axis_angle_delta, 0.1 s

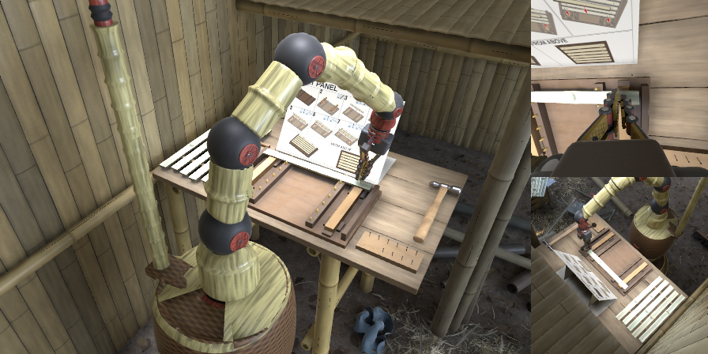R 587 -138 866, 5 17 -98, -1 -98 -18, 2. Base. Camera -522 -485 1713, 66 44 -61, 54 -84 -2

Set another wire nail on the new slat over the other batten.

position: -0.1 -0.1 -0.6; rotation: 1.00 -0.01 0.00 4.1; gripper: 0.0
base: 0.0 0.0 0.0
